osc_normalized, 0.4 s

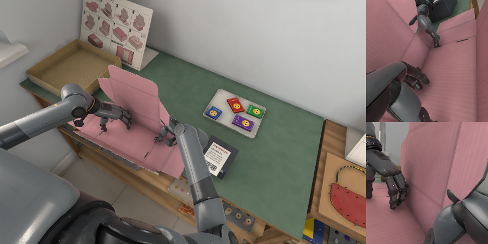R 519 -11 32, -13 60 -79, 72 60 34, 73, tips 15 3 121, 28 92 125, 6 93 124, -17 93 121. L 464 138 21, 0 -1 -100, -62 79 -1, 78, tips 16 0 123, 28 -94 125, 6 -94 125, -17 -93 121. Base. Camera 90 -268 773, 56 18 -81, 39 -92 7

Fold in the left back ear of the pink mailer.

[0.000, 0.003, 0.005, 0.000, 0.000, 0.000, -0.78, 0.012, 0.000, -0.005, 0.000, 0.000, 0.000, 0.000, 0.000, 0.000, 0.000, 0.000, 0.000, -0.020, 0.000, -0.065, 0.002, -0.006, -0.012, -0.63, 0.000, 0.000, 0.000, 0.000, 0.000, 0.000, 0.000, 0.000, 0.000, -0.001, -0.006, -0.003, 0.000, 0.000, 0.000]
